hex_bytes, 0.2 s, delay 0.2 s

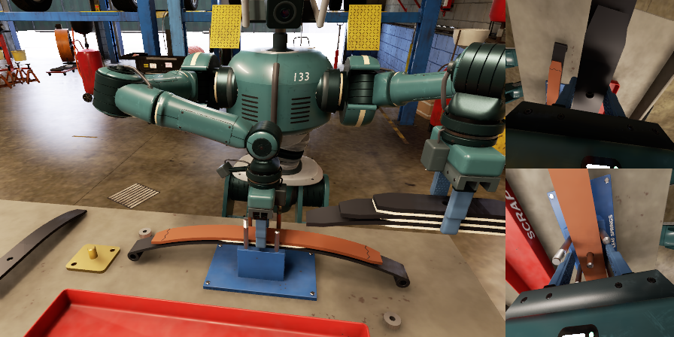R 21 428 556, 0 100 0, 13 0 99, 59. L 283 277 400, 0 100 0, -13 0 -99, 45. Base. Camera 540, 0 45 89, 100 0 0

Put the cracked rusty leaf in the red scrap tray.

7FD8057F8800800800AFF800800800800800800B41800800800
